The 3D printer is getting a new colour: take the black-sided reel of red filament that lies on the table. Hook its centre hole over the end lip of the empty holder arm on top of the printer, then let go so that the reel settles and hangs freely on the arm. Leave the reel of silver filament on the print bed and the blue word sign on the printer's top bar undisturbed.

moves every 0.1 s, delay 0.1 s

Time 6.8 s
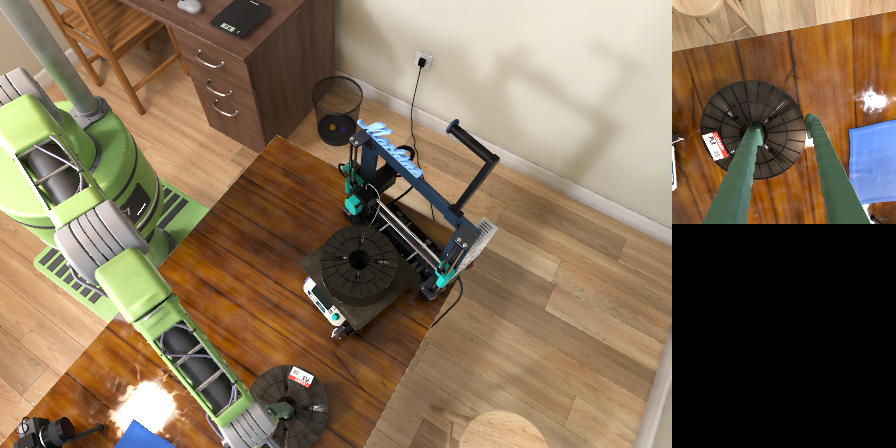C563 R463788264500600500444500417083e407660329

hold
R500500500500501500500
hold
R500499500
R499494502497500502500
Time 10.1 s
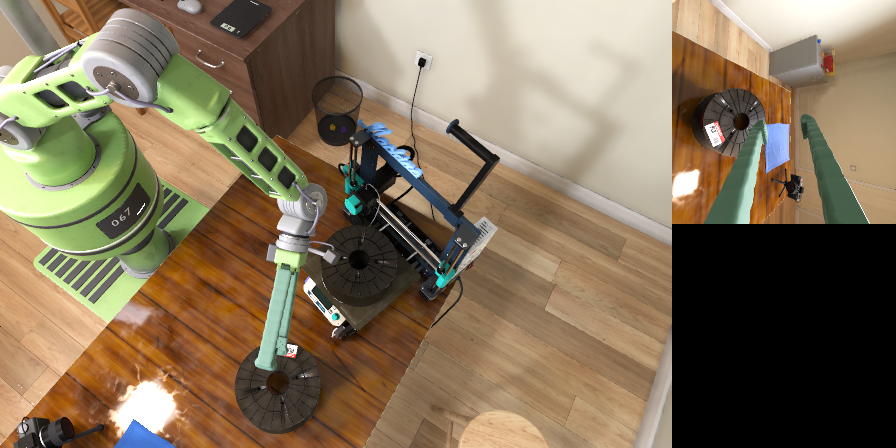C563 R469729300486547413490412454070e423612387

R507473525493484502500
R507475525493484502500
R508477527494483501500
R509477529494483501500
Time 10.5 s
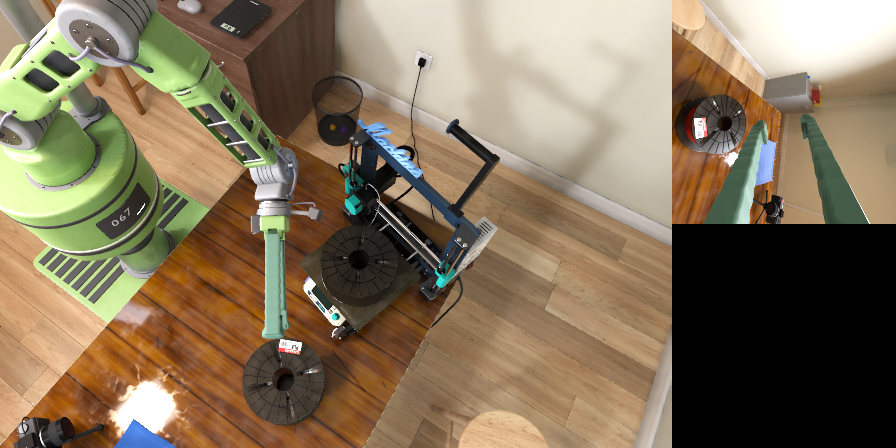C563 R472718311509538408503407462070e417601396

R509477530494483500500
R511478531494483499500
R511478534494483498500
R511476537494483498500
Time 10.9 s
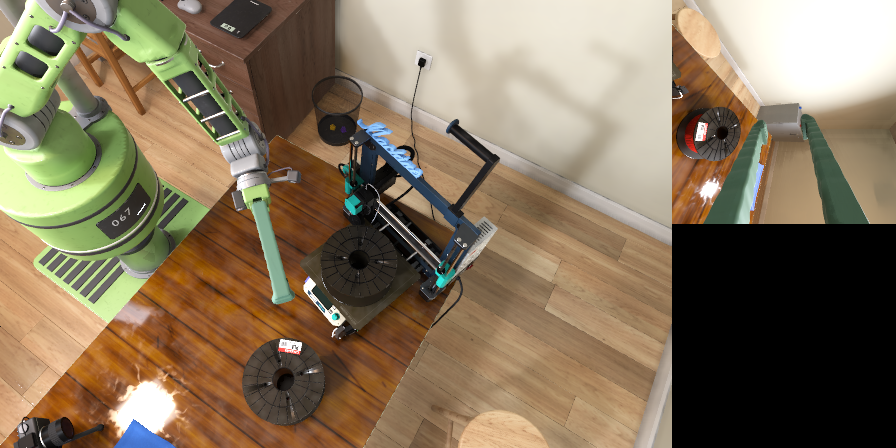C563 R476707325534529411511404473070e410593403

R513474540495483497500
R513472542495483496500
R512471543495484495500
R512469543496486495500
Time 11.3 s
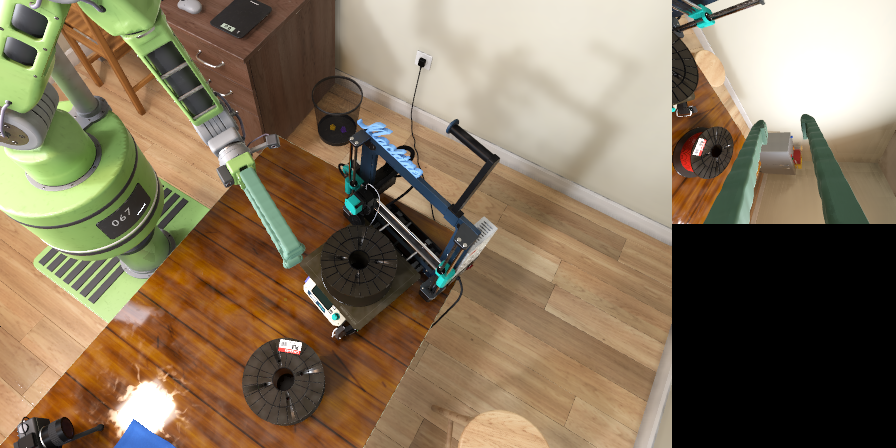C563 R481695344558520421512402484070e402586409

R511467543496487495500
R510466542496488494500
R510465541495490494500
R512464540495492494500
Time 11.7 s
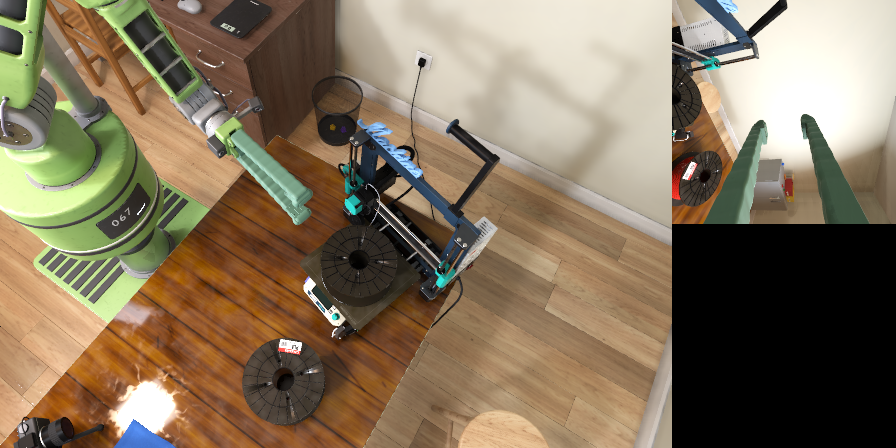C563 R486680363573511433506401491070e392580415

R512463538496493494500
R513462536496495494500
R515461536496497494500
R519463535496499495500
